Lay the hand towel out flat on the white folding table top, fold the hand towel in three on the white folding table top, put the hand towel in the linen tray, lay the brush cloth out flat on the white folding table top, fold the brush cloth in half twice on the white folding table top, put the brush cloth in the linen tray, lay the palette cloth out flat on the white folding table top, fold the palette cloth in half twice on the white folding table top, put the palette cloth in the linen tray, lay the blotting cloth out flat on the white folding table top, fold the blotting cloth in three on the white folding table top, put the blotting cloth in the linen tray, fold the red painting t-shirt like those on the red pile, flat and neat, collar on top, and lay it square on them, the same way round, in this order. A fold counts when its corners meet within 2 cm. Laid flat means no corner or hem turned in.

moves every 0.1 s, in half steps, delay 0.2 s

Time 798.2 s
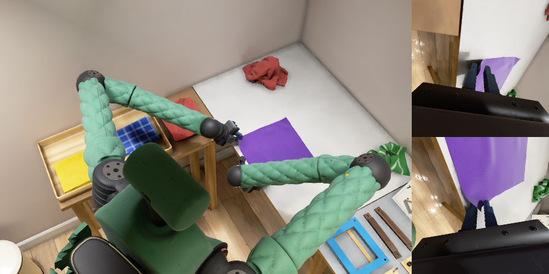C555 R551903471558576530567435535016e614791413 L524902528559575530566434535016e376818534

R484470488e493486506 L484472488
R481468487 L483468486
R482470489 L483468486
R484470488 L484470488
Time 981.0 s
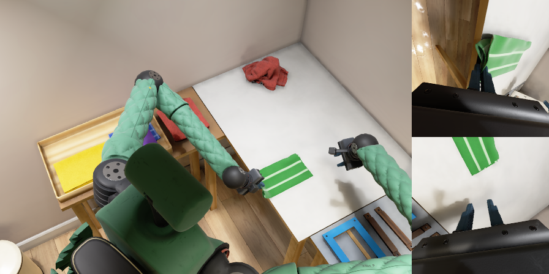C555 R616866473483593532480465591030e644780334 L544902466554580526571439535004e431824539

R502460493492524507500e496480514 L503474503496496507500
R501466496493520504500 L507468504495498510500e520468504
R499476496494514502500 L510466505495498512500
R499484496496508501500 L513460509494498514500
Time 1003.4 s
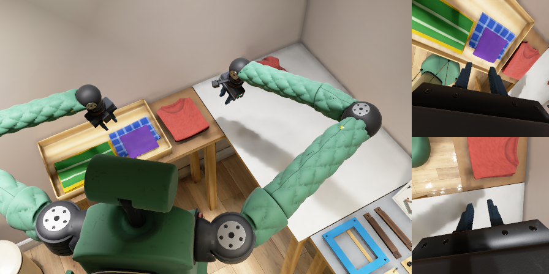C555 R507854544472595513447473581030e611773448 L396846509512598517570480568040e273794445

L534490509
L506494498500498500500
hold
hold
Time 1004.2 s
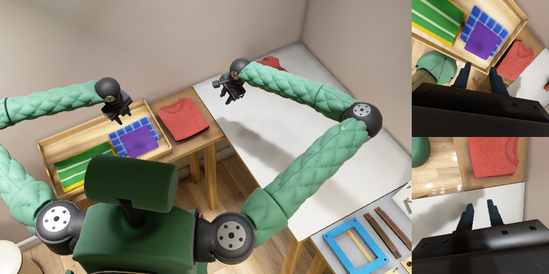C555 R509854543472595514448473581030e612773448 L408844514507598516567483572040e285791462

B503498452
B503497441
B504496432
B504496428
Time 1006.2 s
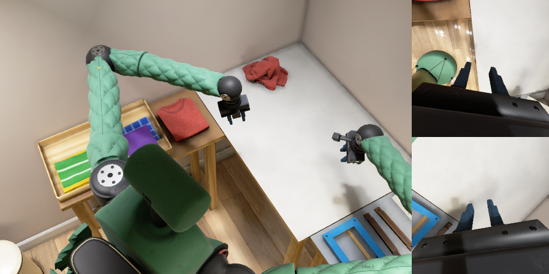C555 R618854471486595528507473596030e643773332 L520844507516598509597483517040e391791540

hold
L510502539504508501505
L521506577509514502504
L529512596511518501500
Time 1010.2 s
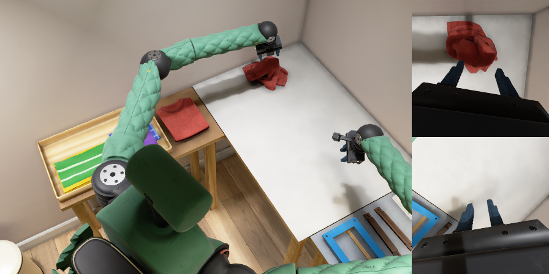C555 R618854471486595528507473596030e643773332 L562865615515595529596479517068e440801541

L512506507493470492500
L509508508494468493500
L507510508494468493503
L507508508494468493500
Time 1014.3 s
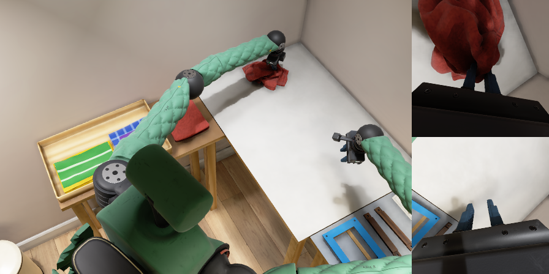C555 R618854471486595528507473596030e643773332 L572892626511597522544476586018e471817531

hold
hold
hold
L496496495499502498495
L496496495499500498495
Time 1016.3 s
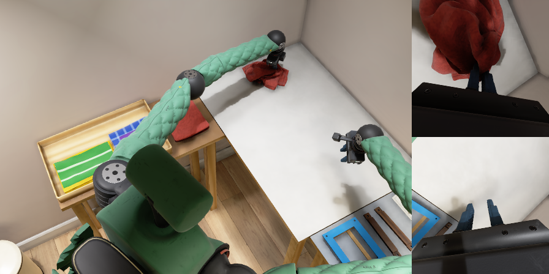C555 R618854471486595528507473596030e643773332 L573892626511597521545476586007e472817530

R474470489526510490505 L498448486500502500500
R468460483532512488500 L497432484500504500500
R468460483533512490500 L497436484498504501500
R468464485531512491500 L498442486
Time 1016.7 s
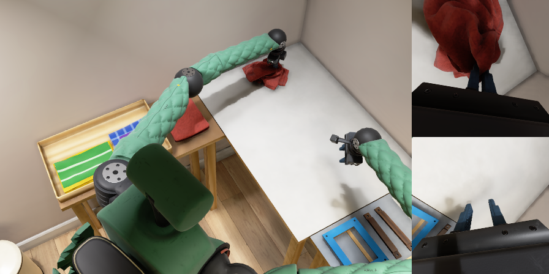C555 R616852470490592537509464593036e643773326 L573888625511597521545476586007e469814532

R471466486531512491505e498508467 L501442489499504502500
R469466486532512488500 L500442487497504503500
R466466485532512488507 L501438481497504503500
R466466485529510491500 L497432478498504501500
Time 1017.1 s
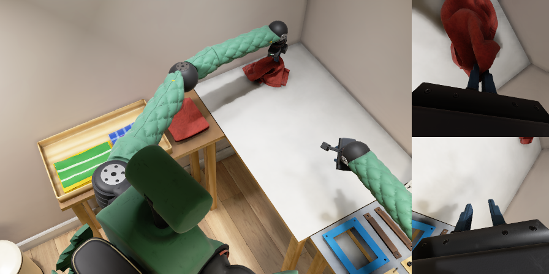C555 R609844466501582557514443581035e642774315 L573875623510597521548477585007e466808534

R467468489525508493500 L496434474498506501500
R470470490523506493500 L497436470499506502500
R471472494521506494503 L500436465497508503500
R472474492521506494500 L503434461497508503500
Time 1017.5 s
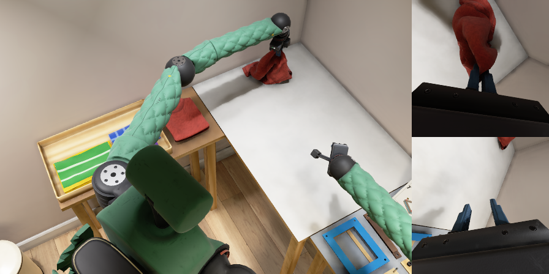C555 R603838463511568572515427566042e642778307 L573862618510598519551479583007e462802536

R470474492521506494500 L504430463497508503500
R468476491519506494500 L504430463497508503500
R469476493519506494503e503522511 L500428466497508503500
R470476492521506494500 L500428465499508502500
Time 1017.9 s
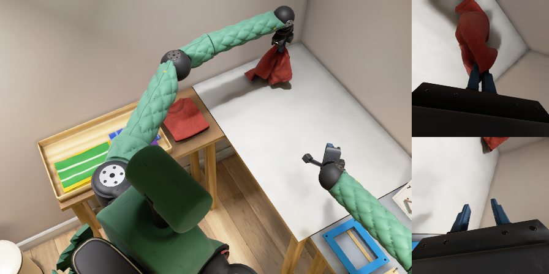C555 R598832462517555581514417554045e642784304 L575849611509598517556482581007e460796537

R470476490520508492500 L499432463499508502500
R472478492520508492500 L501434460497508503500
R475478495519506494500 L502434460497508503500
R480484496515504495500 L502434458497508503500
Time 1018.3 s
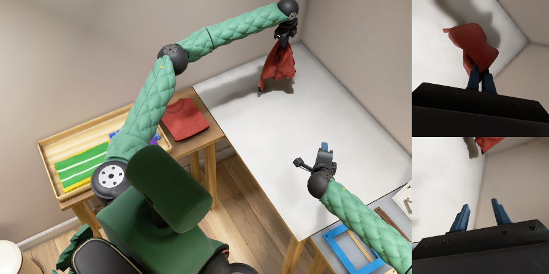C555 R592828460524542587512409541048e643789304 L575835603508599515561483578007e457789537

R484486496510502497505 L503438455497508503500
R489490499 L505438455496508501500
R492492500 L507436454496510501500
L505438453497510503500
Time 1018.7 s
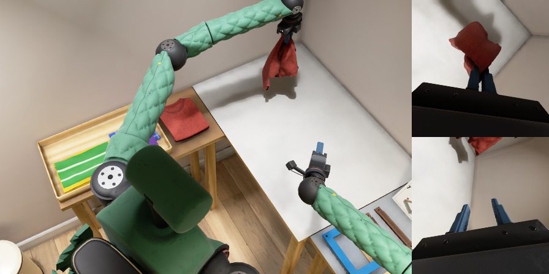C555 R588825459528532591510405530048e643793306 L576822595506599513566486574007e457783537

R496498499500500500497 L507438448497510503500
R498498499 L507440448497510503500
L505444448497510503500
L504442451497508503500
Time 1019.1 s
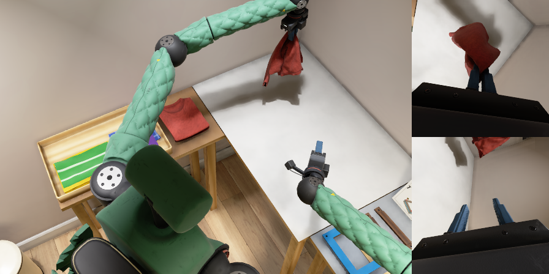C555 R587824459528531591510405530053e643793306 L578809585506599510571489570007e457777536

L505440453496508501500
L505440453496510501500
L502440451499510502500
L502440451499510502500
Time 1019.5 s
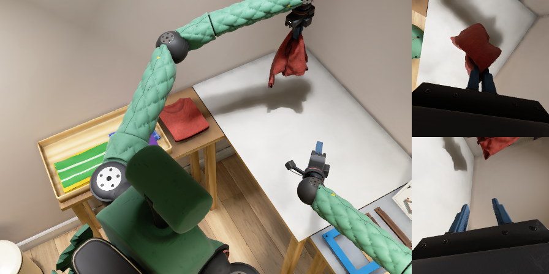C555 R587824459528531591510405530050e643793306 L581797574504600508575492565007e459772535

L503440449497510503500
L503440449496510501500e532468482
L505442446495512504500e527452477
L503446447495514504500e527448477
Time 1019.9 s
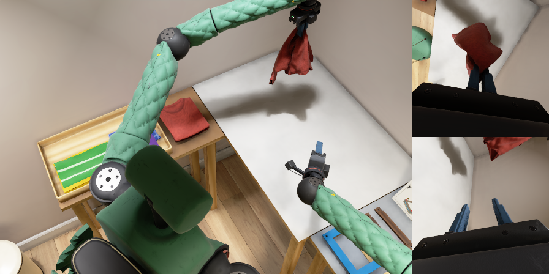C555 R587824459528531591510405530050e643793306 L582785564503600506580494560007e461766533

L504444443494514502500e526444475
L506448444494514502500e527450473
L508448450496514501500e533450469
L505468467
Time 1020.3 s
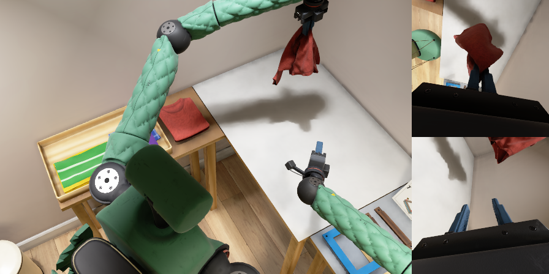C555 R587824459528531591510405530050e643793306 L583775554502600503585497553007e462754530

L498486488498504501500
hold
hold
hold
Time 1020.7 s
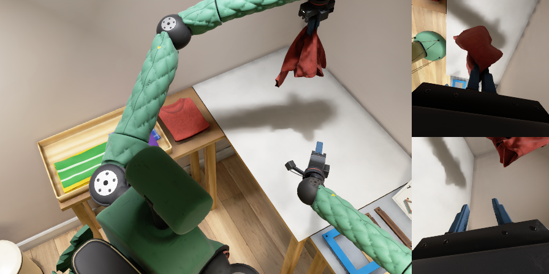C555 R587824459528531591510405530050e643793307 L585767545501600501589499547007e463746526

hold
hold
R497496497 L494496495
hold
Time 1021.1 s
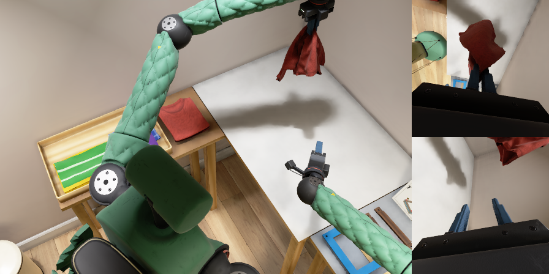C555 R587824459528531591510405530050e643793306 L585768546501600500589499546007e463746526

hold
hold
hold
hold
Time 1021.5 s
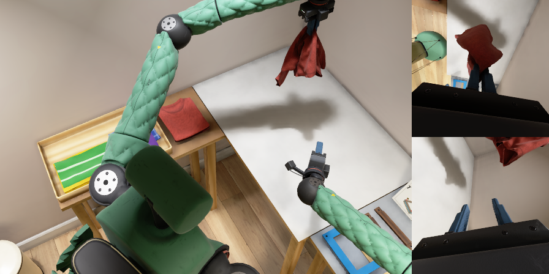C555 R587824459528531591510405530050e643793306 L585768545501600500589499546007e463746526

L496496499
hold
hold
hold
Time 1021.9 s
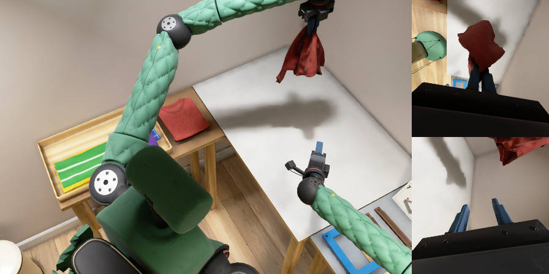C555 R587824459528531591510405530050e643793306 L585768545501600500589499546007e463746526

hold
hold
hold
hold
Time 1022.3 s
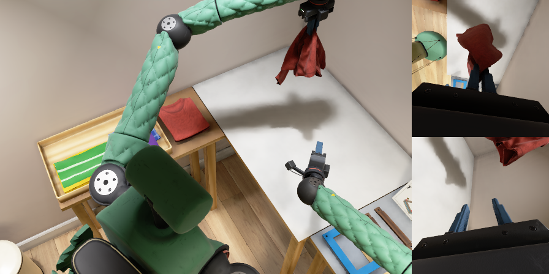C555 R587824459528531591510405530050e643793306 L585768545501600500589499546007e463746526

hold
hold
hold
hold
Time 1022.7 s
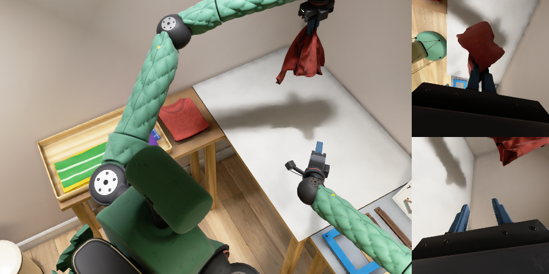C555 R587824459528531591510405530050e643793306 L585768545501600500589499546007e463746526

hold
hold
hold
hold
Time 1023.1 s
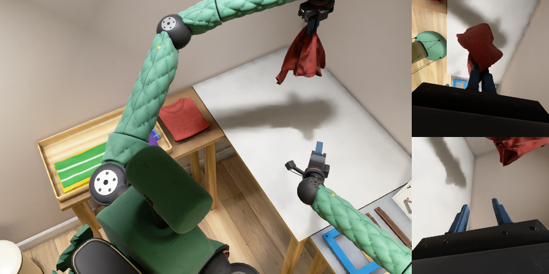C555 R587824459528531591510405530050e643793306 L585768545501600500589499546007e463746526

hold
hold
hold
hold
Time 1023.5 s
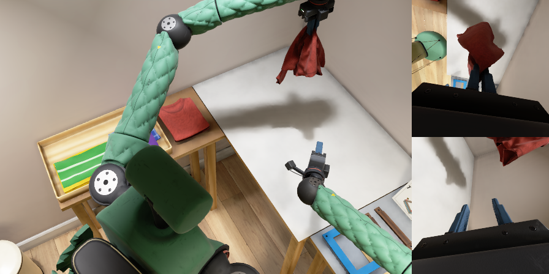C555 R587824459528531591510405530050e643793306 L585768545501600500589499546007e463746526

hold
hold
hold
hold
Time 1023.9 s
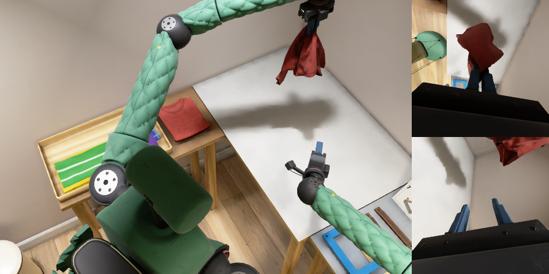C555 R587824459528531591510405530050e643793306 L585768545501600500589499546007e463746526

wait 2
R499498511505498509500 L496496499500510500500
R503500522510496518500 L496494499500518500500
R504502526509494522500e501514504 L495492497500522500500
R504502528509494524500 L495490497500522500500e519500494
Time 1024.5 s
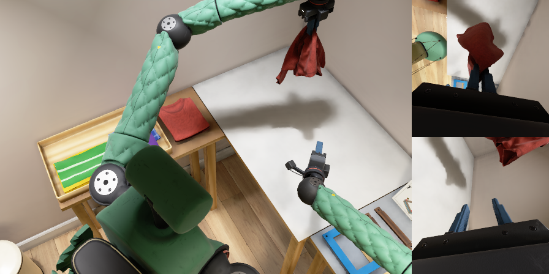C555 R588824459527531591512405529050e643794306 L585767545501600500590499544007e463747526

R502502529511494524500 L493490498500524500500
R504502526511494522500 L493490496500522500500
R501504525509494522500 L493494496500522500500
R504502526511494524500 L495492497500522500500
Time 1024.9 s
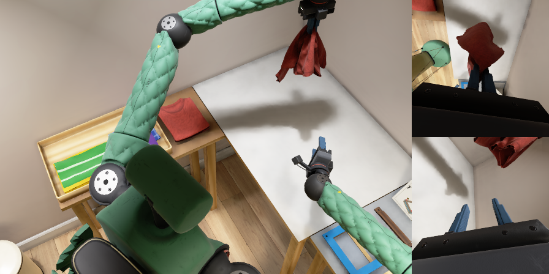C555 R589825466518528594528407522050e643797306 L585766545500600500596499529007e463745526

R502502527511492524500 L495492497500524500500
R504502526511492522500 L495492497500522500500e518494490
R503500524509494522500 L493490498500522500500e512482486
R504502526509494524500 L491488498500522500500
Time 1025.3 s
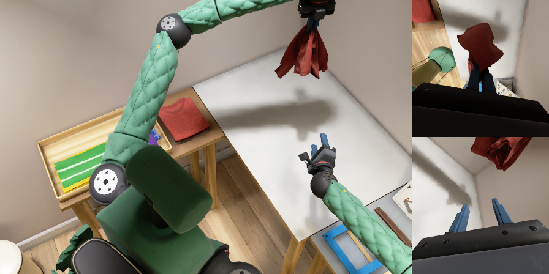C555 R590826471509523597543411517050e643803306 L584765544500600500599500513007e463746526

R502500527511494524500 L493490498500522500500
R502504527511494524500 L495492497500522500500
R502504527511494524500 L495492497500524500500
R504504526509494522500 L493492498500524500500
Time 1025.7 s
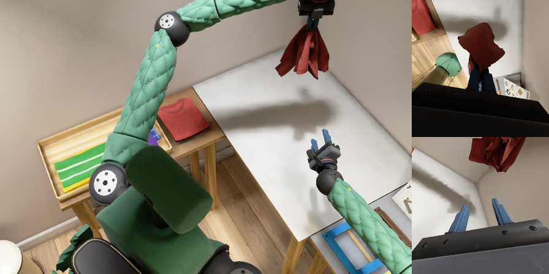C555 R592827476501517599557419513050e642810308 L584764544500600500600500497007e462743525

R506502525509494522500 L493490498500522500500
R503502524511494522500 L493490498500520500500
R500502515 L495494497500512500500
R497500505504498505500
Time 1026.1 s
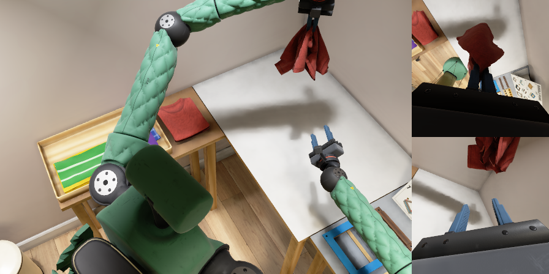C555 R593829482494510599569429511050e641820310 L583763544500600500598500480007e462743525

hold
hold
hold
hold
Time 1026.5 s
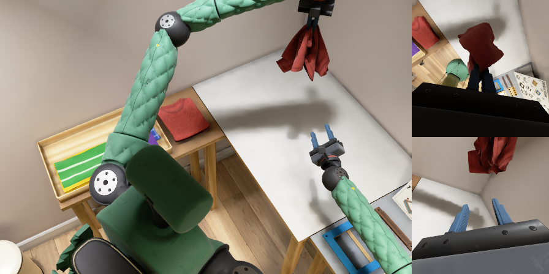C555 R594829484492506599574433510050e640826311 L583762543500600500597500475007e462743525

R496496501 L496498501499502498500
R497494503
hold
hold
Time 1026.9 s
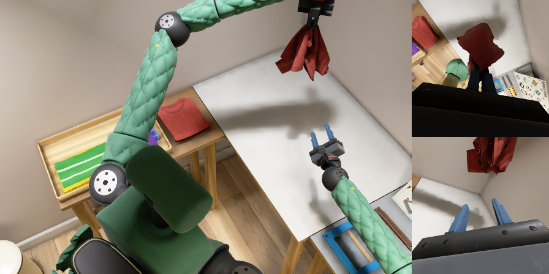C555 R594829484492506599574433510050e640826311 L583762544500600500597500474007e462743525

L496496499
hold
hold
R496498514503498510500 L494494500500508500500
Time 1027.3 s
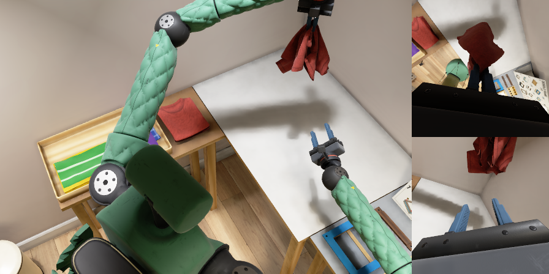C555 R594829485492506599574433510050e640825311 L583762544501600500597499474007e462743525

R494498527508496519500 L494492500500518500500
R492498536511494522500 L494492500500522500500e521502494
R494496535511494522500 L495492497500522500500
R491494534509494524500 L494490495500524500500
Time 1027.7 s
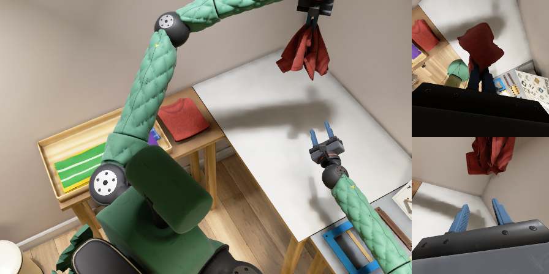C555 R594829487490503599578438510050e639830314 L583762544501600500595499468007e462743525

R493494531509494524500 L493490496500524500500e518494490
R491496532511494524500 L493490498500522500500e515482487
R491496532511494524500 L493488498502522499500
R493496533511494524500 L495490497502522499500
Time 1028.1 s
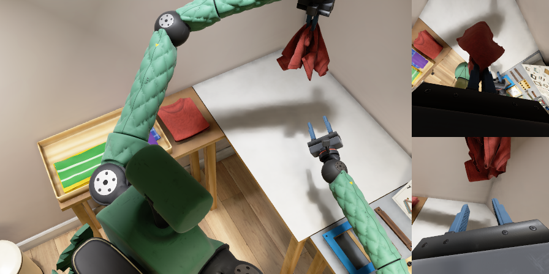C555 R593829495486494599587452510050e635844320 L583761543500600499588500453007e461741525

R493496533511494524500 L495492497499522498500
R495496533511496524500 L496492499500522500500
R493496533509496522500 L496492499500524500500
R493496533509494522500 L494490495500522500500
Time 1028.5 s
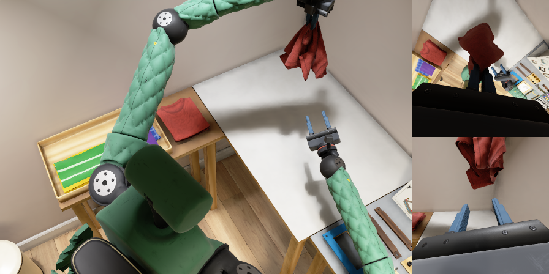C555 R592828502483483597594467511050e628860327 L582759543501600500580499439007e461739524

R495494531511494524500 L493490496500522500500
R493496531511494524500 L493490496500522500500
R493498533511494524500 L495492497500524500500
R491496534511494522500 L496492499500522500500
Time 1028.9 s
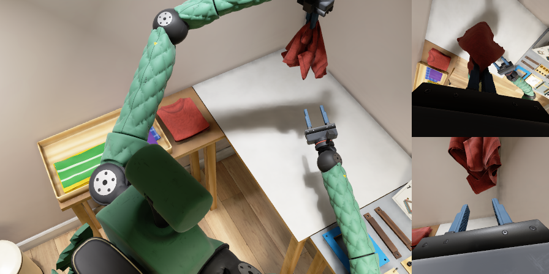C555 R592828509483474595598483513050e619873336 L582758543500600500568500427007e461739524

R492496530509496522500 L495492497500520500500
R495496518507498515500 L495494497500514500500
L497496497
Le520504492
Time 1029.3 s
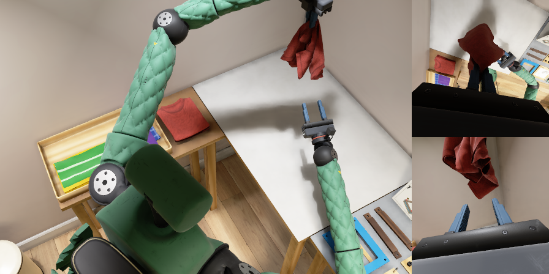C555 R591828516484464592599498516050e608884345 L582757543500600500556500417007e461740524

hold
hold
hold
hold
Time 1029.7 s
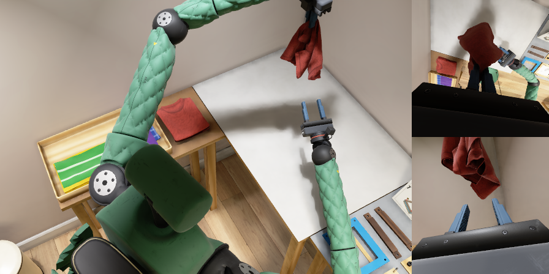C555 R590828517485462591599500517050e607887347 L581757542500600500554500416007e461739524

hold
R499498498
R499498498 L499496496
hold
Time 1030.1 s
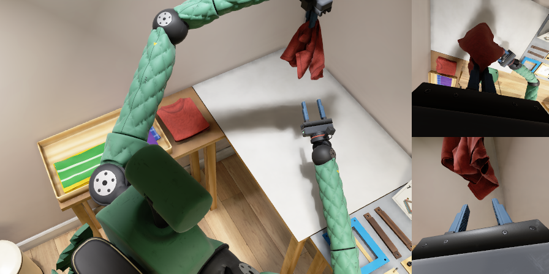C555 R591828517485462591599500517050e607887347 L582757542500600500554500416007e461739524

hold
hold
hold
hold
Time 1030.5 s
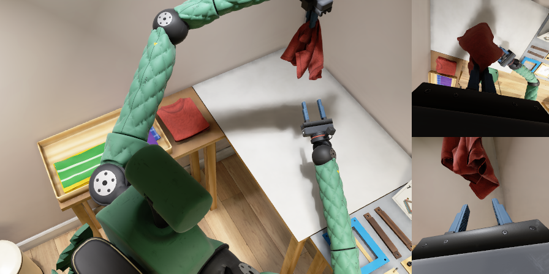C555 R591828517485462591599500517050e607887346 L582757542500600500554500416007e461739524

hold
hold
hold
hold
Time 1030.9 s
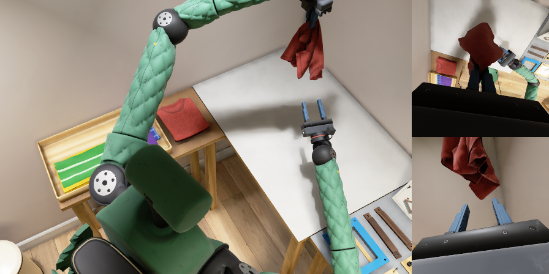C555 R591828517485462591599500517050e607887347 L582757542500600500554500416007e461739524

hold
hold
hold
hold
hold
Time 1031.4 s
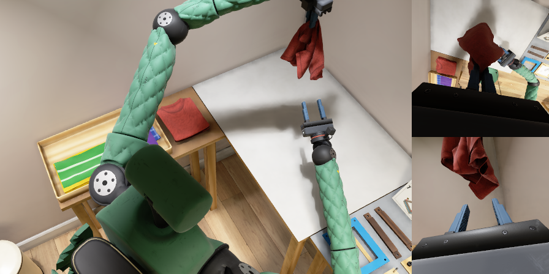C555 R591828517485462591599500517050e607887347 L582757542500600500554500416007e461739524

hold
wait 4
Re508490506
hold
hold
